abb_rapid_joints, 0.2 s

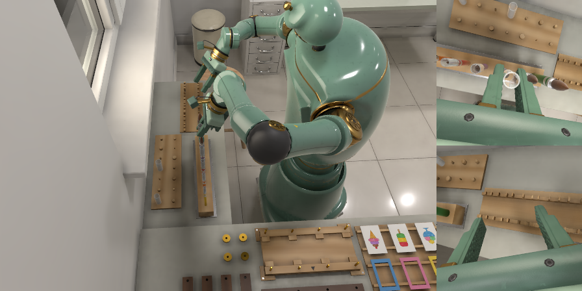R joints 43 54 -32 141 77 -95 -106, 480 -184 876, 57 34 -75, 34 -92 -17, 66. L joints 141 31 -116 126 -117 81 72, 489 109 955, 43 0 -90, 1 -100 0, 16. Torso joints 203. Base. Camera 483 788 1809, -4 -58 -81, -100 7 0
T_ROB_R: MoveAbsJ [43.2,53.8,-31.7,141.1,77.1,-95.4,-105.7], vmax, fine, tool0;
T_ROB_R: g_MoveTo 66.5;
T_ROB_L: MoveAbsJ [141.2,30.6,-115.6,126.3,-117.1,80.8,71.6], vmax, fine, tool0;
T_ROB_L: g_MoveTo 16.3;
Set_torso [202.5];
Set_base [0.0,0.0,0.0];

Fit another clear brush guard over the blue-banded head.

T_ROB_R: MoveAbsJ [43.2,53.8,-31.7,141.2,77.1,-95.4,-105.6], vmax, fine, tool0;
T_ROB_L: MoveAbsJ [141.2,30.7,-115.6,126.4,-117.0,80.9,71.6], vmax, fine, tool0;
T_ROB_L: g_MoveTo 0.2;
Set_base [0.0,0.1,0.0];
